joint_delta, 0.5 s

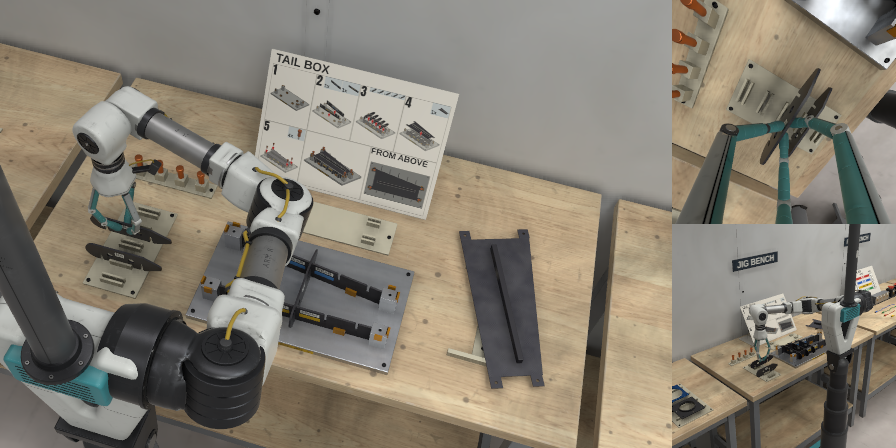R joints 72 -1 -80 77 -110 96 76, 444 190 87, 0 0 -100, -100 0 0, 9, tips 0 -5 198, 11 7 200, -12 7 200. Torso joints 479. Base. Camera -379 -410 1446, 57 11 -81, 27 -96 6

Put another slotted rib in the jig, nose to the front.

R536639517646565537314491t500511496i496492498m504492498 B500500500
